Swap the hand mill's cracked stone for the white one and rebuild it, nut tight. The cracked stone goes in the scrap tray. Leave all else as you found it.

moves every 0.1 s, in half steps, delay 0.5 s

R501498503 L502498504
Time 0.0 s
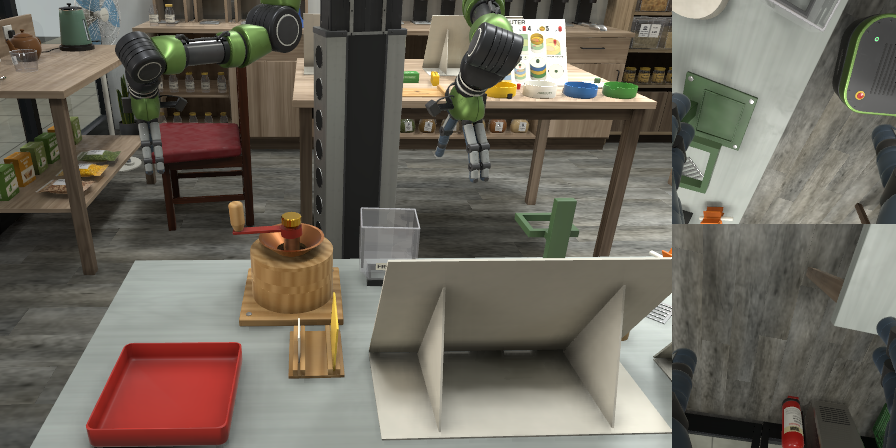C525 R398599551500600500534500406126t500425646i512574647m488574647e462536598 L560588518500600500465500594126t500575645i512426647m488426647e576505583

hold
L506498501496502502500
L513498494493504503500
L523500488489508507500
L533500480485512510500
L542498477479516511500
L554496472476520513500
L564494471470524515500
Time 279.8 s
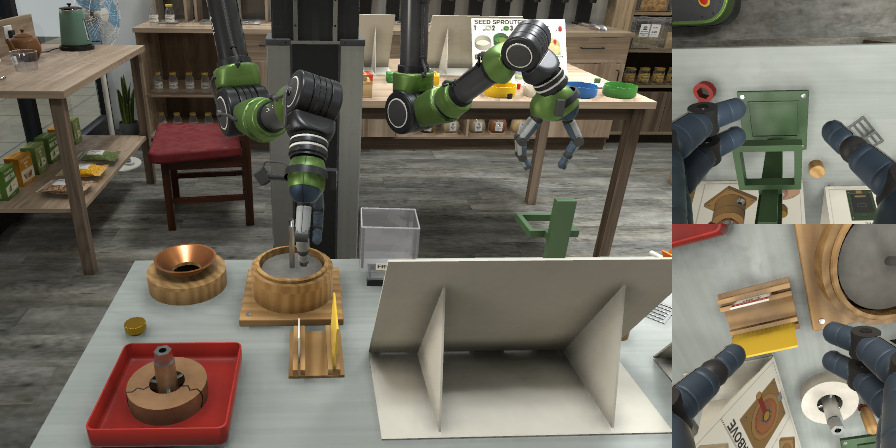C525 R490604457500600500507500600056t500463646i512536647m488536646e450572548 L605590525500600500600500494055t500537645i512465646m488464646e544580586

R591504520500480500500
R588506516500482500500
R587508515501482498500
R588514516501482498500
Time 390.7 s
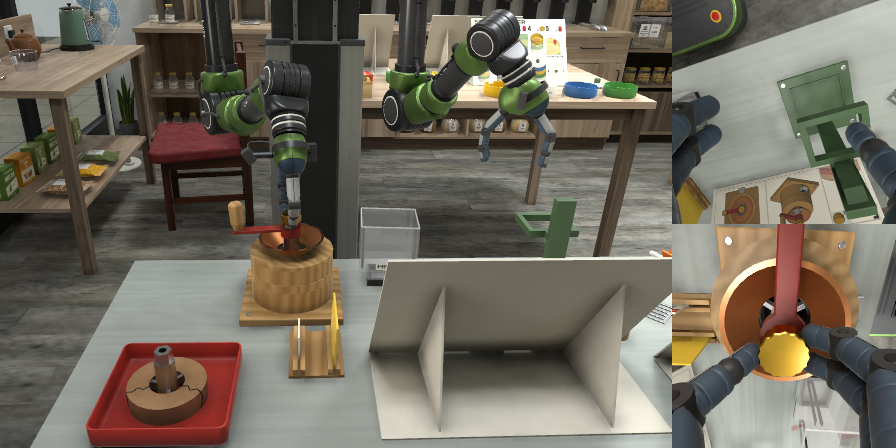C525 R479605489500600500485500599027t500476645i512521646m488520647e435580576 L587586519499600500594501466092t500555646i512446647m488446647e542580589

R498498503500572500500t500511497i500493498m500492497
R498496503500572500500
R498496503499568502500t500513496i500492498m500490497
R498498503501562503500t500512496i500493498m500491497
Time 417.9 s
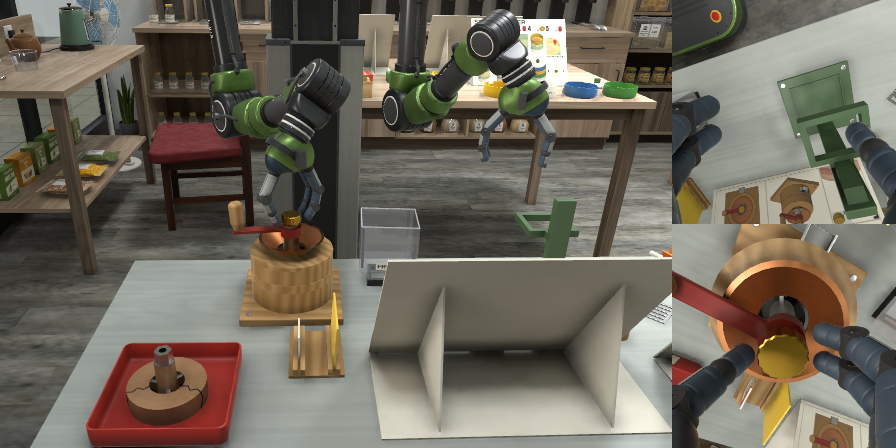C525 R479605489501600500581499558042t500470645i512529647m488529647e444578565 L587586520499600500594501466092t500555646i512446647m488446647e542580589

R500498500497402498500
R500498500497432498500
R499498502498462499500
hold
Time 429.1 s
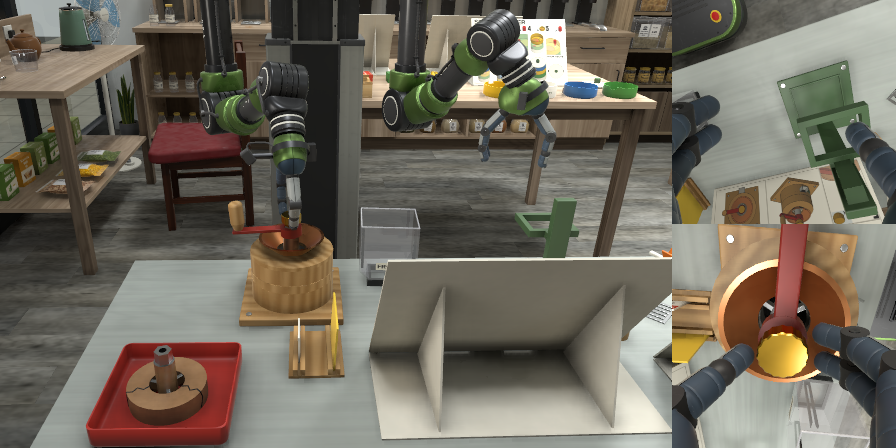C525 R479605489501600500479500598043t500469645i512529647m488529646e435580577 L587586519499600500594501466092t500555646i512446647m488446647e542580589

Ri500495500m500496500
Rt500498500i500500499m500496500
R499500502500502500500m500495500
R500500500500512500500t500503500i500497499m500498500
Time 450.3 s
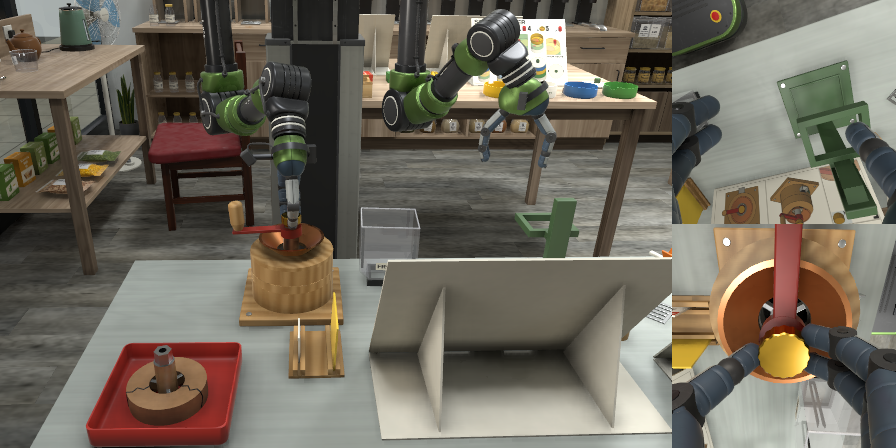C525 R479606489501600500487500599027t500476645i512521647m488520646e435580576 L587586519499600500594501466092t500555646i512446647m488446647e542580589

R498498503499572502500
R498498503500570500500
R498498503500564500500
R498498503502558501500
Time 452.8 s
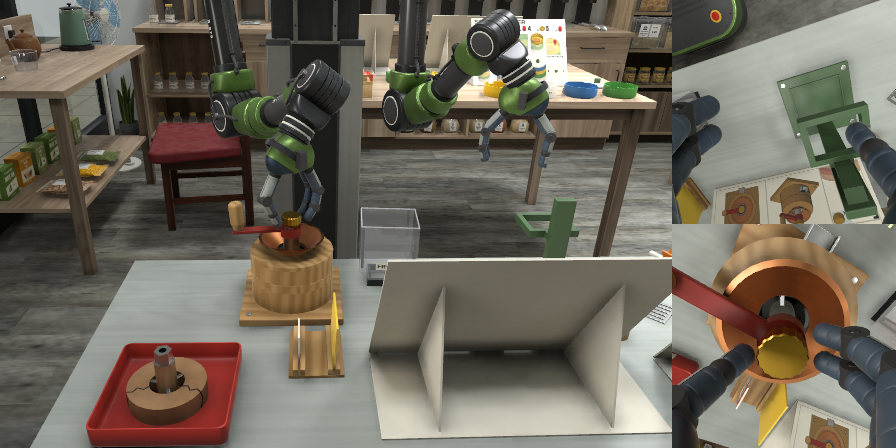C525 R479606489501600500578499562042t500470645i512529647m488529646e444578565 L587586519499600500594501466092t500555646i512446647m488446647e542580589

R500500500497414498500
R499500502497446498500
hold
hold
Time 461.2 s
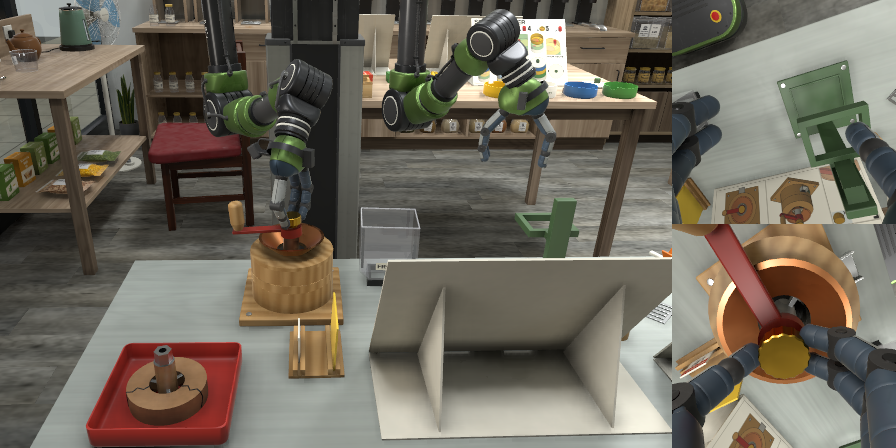C525 R479606489501600500543499590027t500476645i512520646m488520646e439579571 L587586519499600500594501466092t500555646i512446647m488446647e542580589

hold
Rt500507498i500494498m500495498
Rt500499500i500499500m500499500
Rt500498500i500501500m500501500
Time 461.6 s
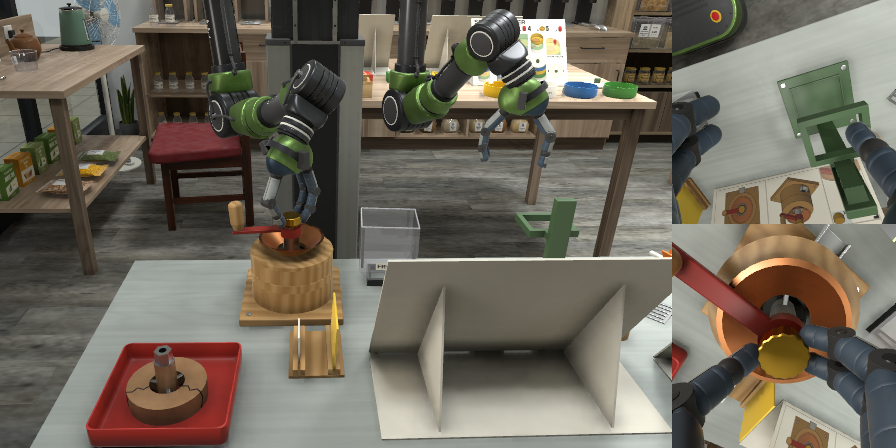C525 R479606489501600500574499568026t500476645i512520646m488520646e443578567 L587586519499600500594501466092t500555646i512446647m488446647e542580589

Rt500497500i500503500m500503500
Rt500497500i500504500m500504500
Rt500495500i500508500m500508500
Rt500496500i500506500m500506500
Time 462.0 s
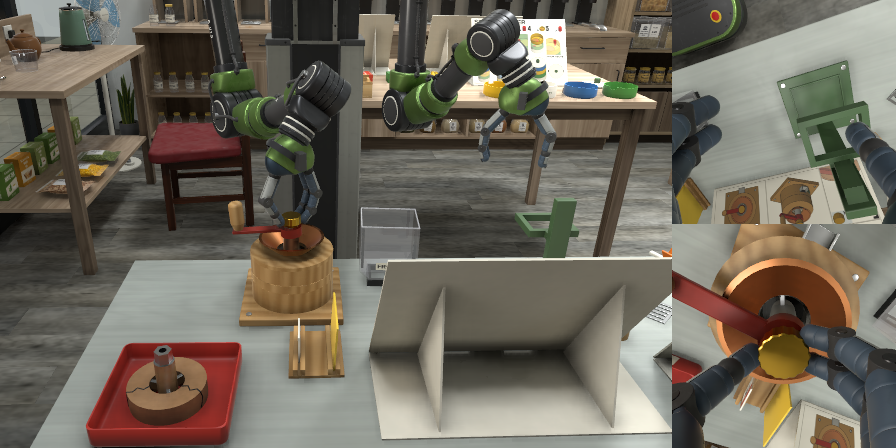C525 R479606489501600500582499557027t500476645i512520646m488520646e444578565 L587586519499600500594501466092t500555646i512446647m488446647e542580589

Rt500498500
Ri500502500
hold
R498498503500488500500
R498498503498466499500
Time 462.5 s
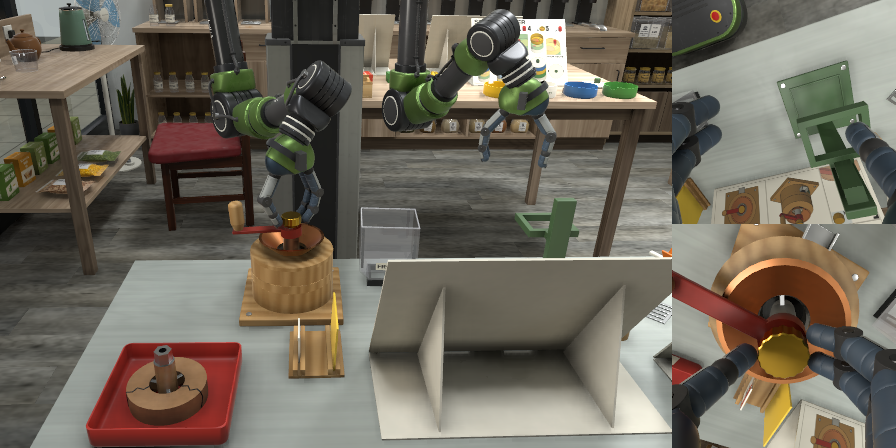C525 R479606489501600500582499557038t500471645i512526647m488526646e445578564 L587586520499600500594501466092t500555646i512446647m488446647e542580589

R501498503498434499500
R499500502498404499500
R499500502500384500500
R496498502498376499500
R497498501497382498500
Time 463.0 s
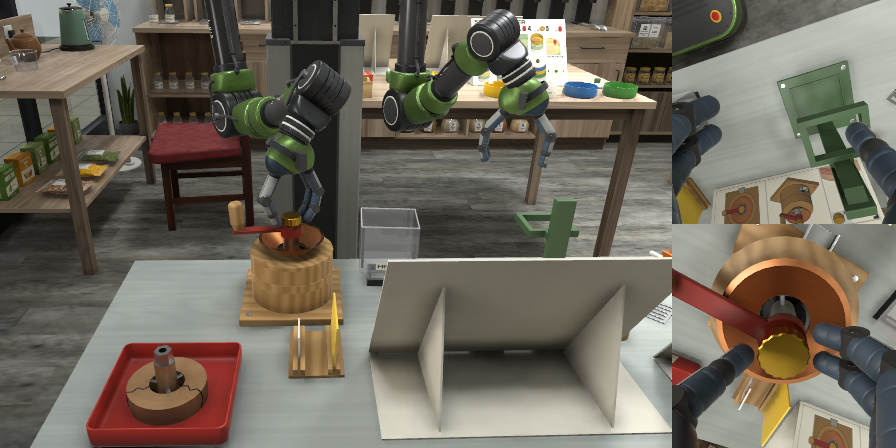C525 R479606489500600500580499560042t500469645i512529647m488529646e444578565 L587586519499600500594501466092t500555646i512446647m488446647e542580589

R497498501497402498500
R500498500497430498500
R500498500498462499500
R500500500498484499500
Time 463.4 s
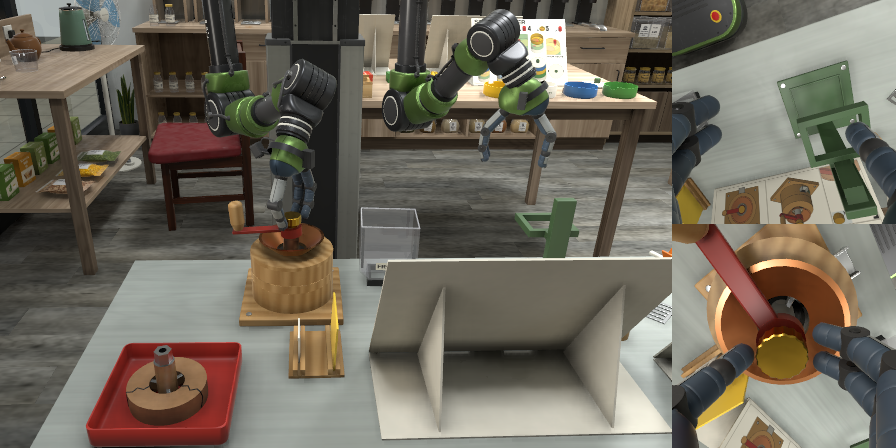C525 R479606489500600501536499593042t500469645i512529647m488529646e440579571 L587586520499600500594501466092t500555646i512446647m488446647e542580589

R501500503
hold
hold
R499498502
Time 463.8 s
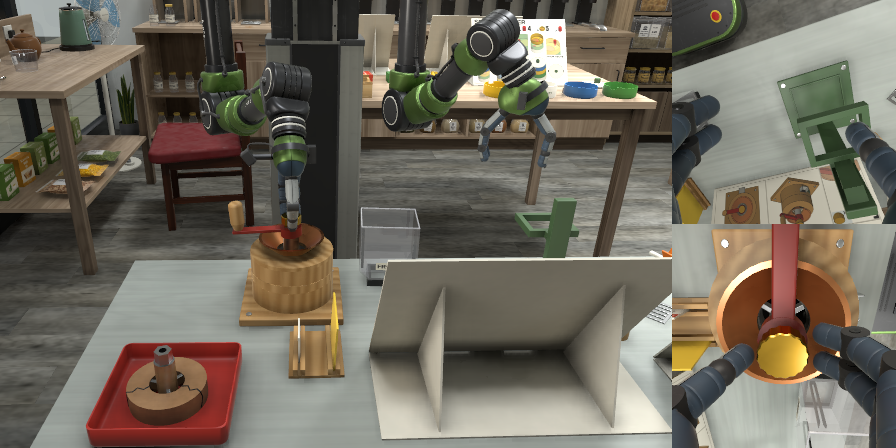C525 R479606489500600501483499599042t500469645i512529647m488529646e435580576 L587586520499600500594501466092t500555646i512446647m488446647e542580589

hold
Rt500503500i500496500m500496500
Rt500504500i500495500m500495500
hold
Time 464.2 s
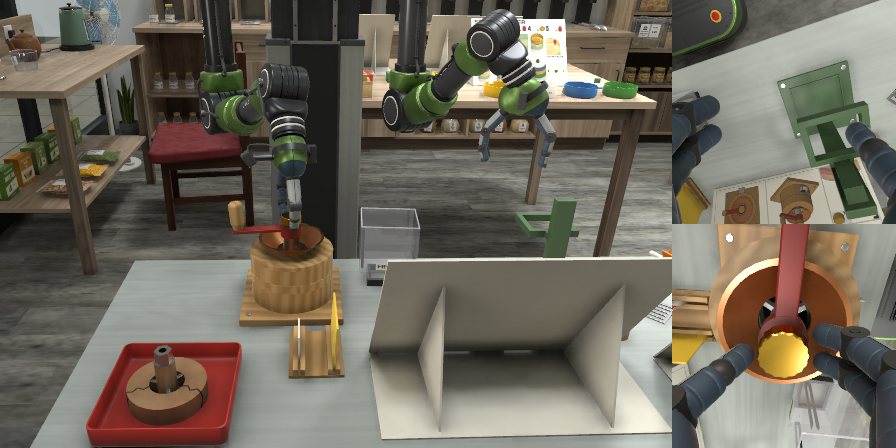C525 R479606489501600500479500598042t500469645i512529647m488529646e435580577 L587586519499600500594501466092t500555646i512446647m488446647e542580589

Rt500504500i500495500m500495500
Rt500504500i500495500m500495500
Ri500495500
Rt500499500i500495500m500495500
Rt500502499i500498499m500498499
Rt500509498i500494498m500494498
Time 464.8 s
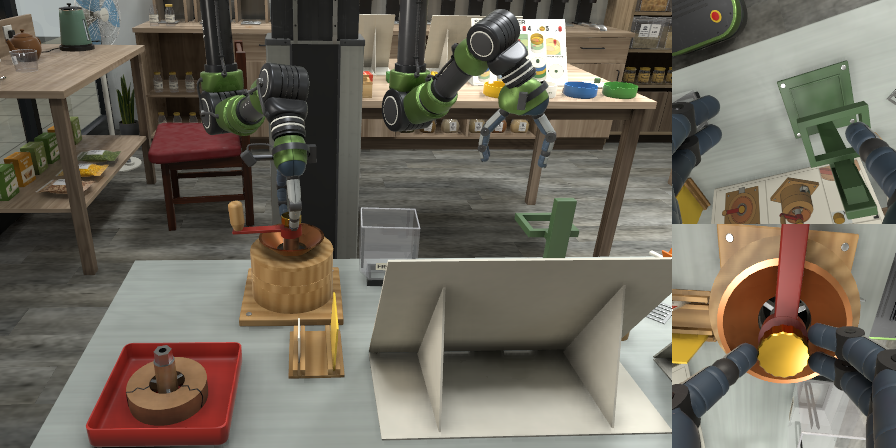C525 R479606489501600500479500598035t500473645i512525646m488525646e435580577 L587586520499600500594501466092t500555646i512446647m488446647e542580589

Rt500515496i500490497m500491497
R499498502500502500500t500516495i500489496m500490497
R499498502500512500500i500488496m500489497
R498498503500524500500
R498498503500540500500
R498498503500554500500
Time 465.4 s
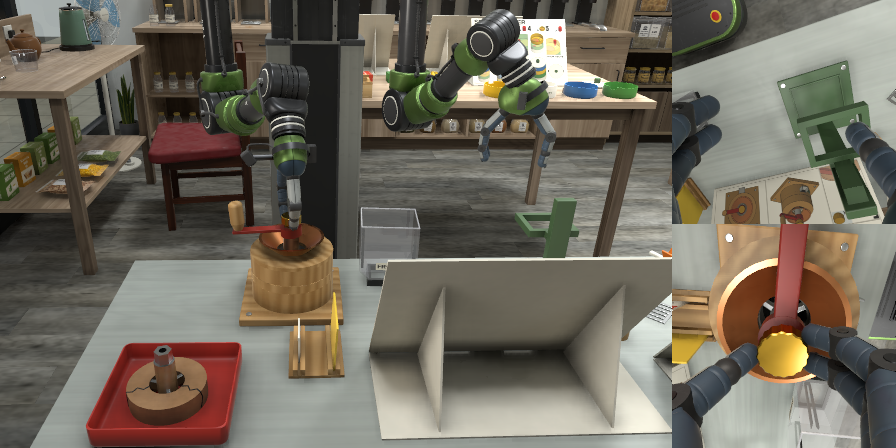C525 R479606489501600500479500598029t500474645i512521647m488520646e435580577 L587586520499600500594501466092t500555646i512446647m488446647e542580589

R499498502500564500500
R499498502500568500500
R499498502500570500500
R499498502500570500500
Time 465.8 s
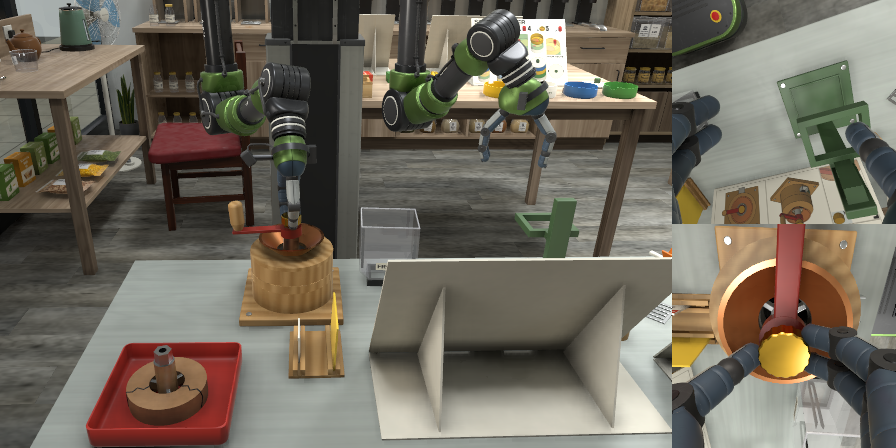C525 R479606489501600500485500599027t500476645i512521646m488520646e435580576 L587586519499600500594501466092t500555646i512446647m488446647e542580589

R499500502500570500500
R499498502502570501500
R499500502501566503500
R501498503501558503500
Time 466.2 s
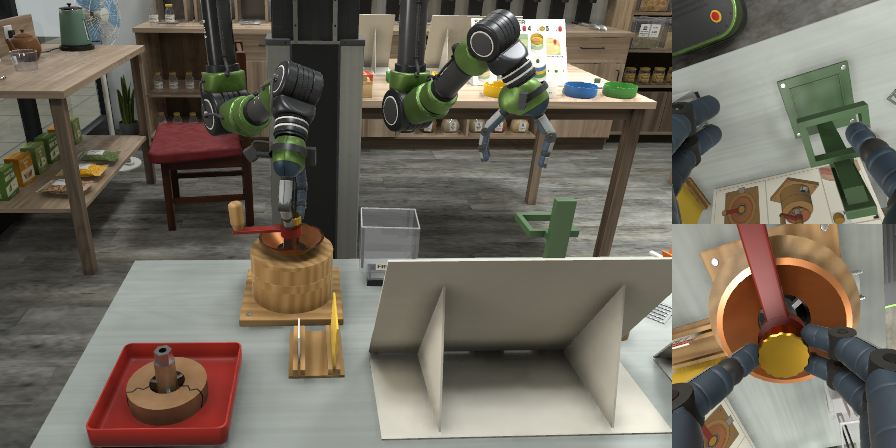C525 R479606489501600500519499598027t500476645i512520646m488520646e437580574 L587586519499600500594501466092t500555646i512446647m488446647e542580589

R501498503500548500500
R501498503500538500500
R501498503500524500500
Rt500511497i500492498m500492498
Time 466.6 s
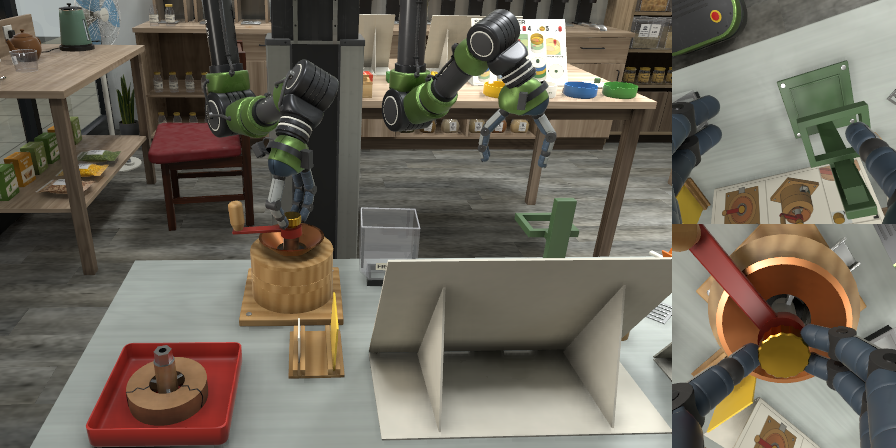C525 R479606489501600500557499582027t500476645i512520646m488520646e441579569 L587586520499600500594501466092t500555646i512446647m488446647e542580589

Rt500504499i500497499m500497499
Rt500499500i500501500m500501500
Rt500498500i500502500m500502500
Rt500497500i500504500m500504500
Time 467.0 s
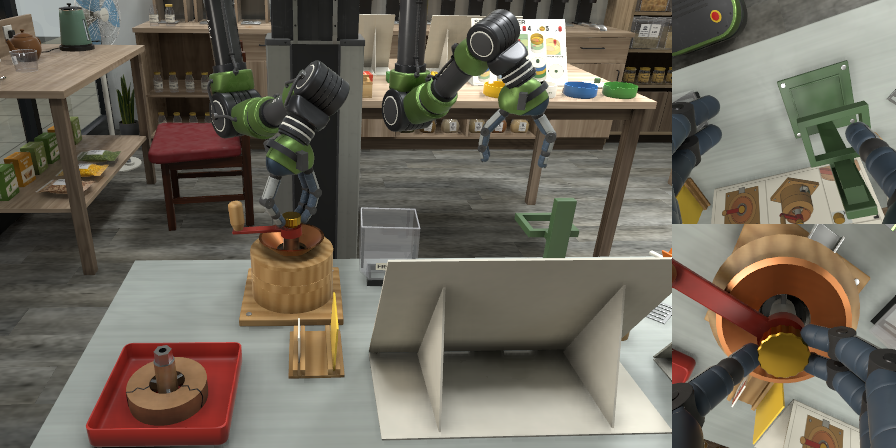C525 R479606489501600500579499561027t500476645i512520646m488519646e444578565 L587586519499600500594501466092t500555646i512446647m488446647e542580589

Rt500497500i500505500m500505500
Rt500495500i500506500m500507500
Ri500505500m500506500
Rt500499500
hold
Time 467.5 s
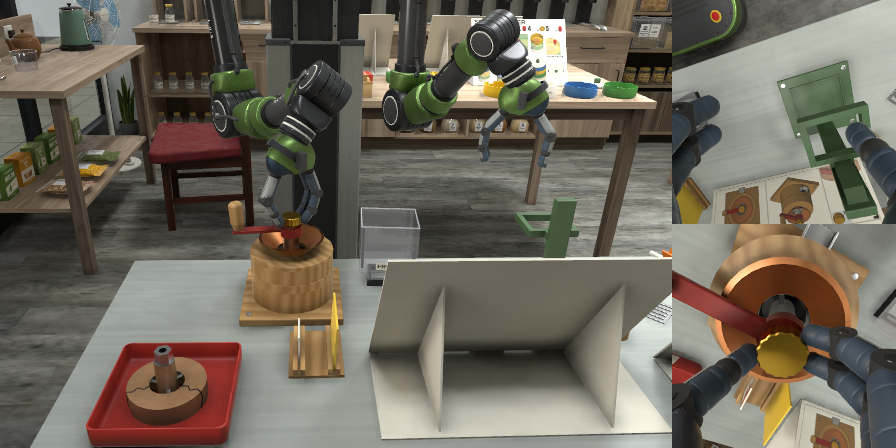C525 R479606489501600500582500557030t500474645i512521646m488521647e445578565 L587586520499600500594501466092t500555646i512446647m488446647e542580589

R498500503500496500500
R498498503500478500500
R498498503500452500500
R499498502500420500500
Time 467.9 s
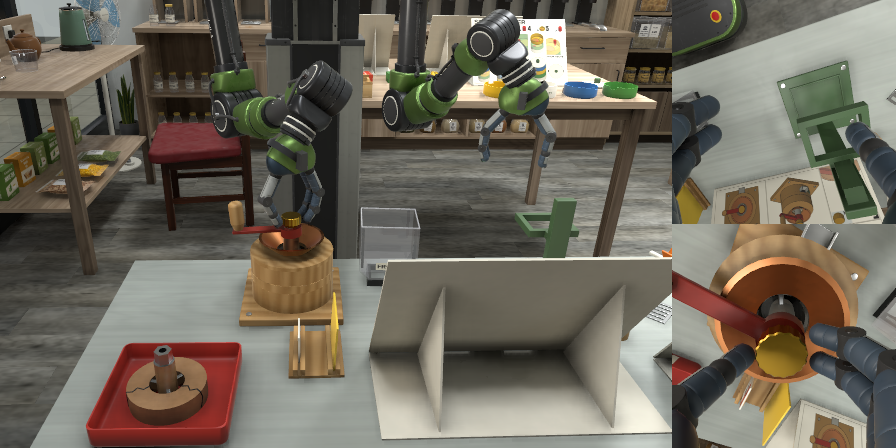C525 R479606489501600500582500557041t500469645i512527646m488527647e445578565 L587586520499600500594501466092t500555646i512446647m488446647e542580589

R497498501500394500500
R496500502498378499500
R496500502498376499500
R497498501497390498500
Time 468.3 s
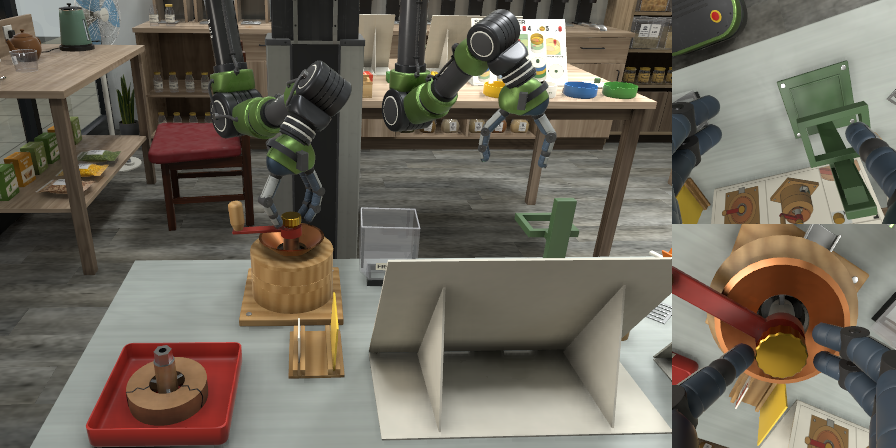C525 R479606489501600500578499563042t500470645i512529646m488529647e444578565 L587586519499600500594501466092t500555646i512446647m488446647e542580589

R497498501497414498500
R499498502497446498500
hold
R499498502
